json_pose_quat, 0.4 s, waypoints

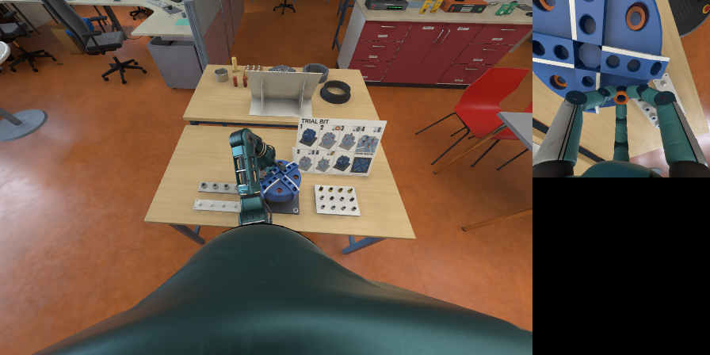R 525 -35 194, 0 0 -100, -28 96 0, 20, tips 0 -17 152, 15 9 152, -17 10 152. Camera 98 -7 846, 52 -5 -85, -9 -100 0
{"arm": {"position": [0.525, -0.035, 0.194], "rotation": [0.000, 0.141, -0.990, -0.001], "gripper": 0.020, "thumb": [0.000, -0.017, 0.152], "index": [0.015, 0.009, 0.152], "middle": [-0.017, 0.010, 0.152]}}

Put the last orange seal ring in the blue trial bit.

{"arm": {"position": [0.526, -0.035, 0.193], "gripper": 0.019, "thumb": [0.000, -0.018, 0.152], "index": [0.016, 0.009, 0.152], "middle": [-0.018, 0.010, 0.152]}}
